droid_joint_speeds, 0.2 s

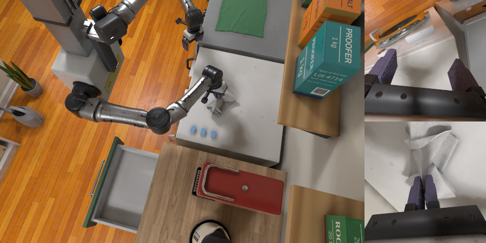R joints 93 4 -89 66 73 -87 -17, 651 32 937, 33 -7 -94, -92 18 -34, 6. L joints 119 60 -113 118 104 -86 19, 445 298 972, 0 0 -100, 57 82 0, 94. Torso joints 368. Base. Camera 598 -535 2036, -8 32 -94, 97 24 0

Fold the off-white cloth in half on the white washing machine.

[-0.09, 0.05, -0.10, 0.21, 0.15, 0.04, 0.10, 0.93, -0.01, 0.00, -0.01, 0.00, -0.02, 0.01, 0.00, 0.00, 0.009, 0.000, 0.000, 0.00]
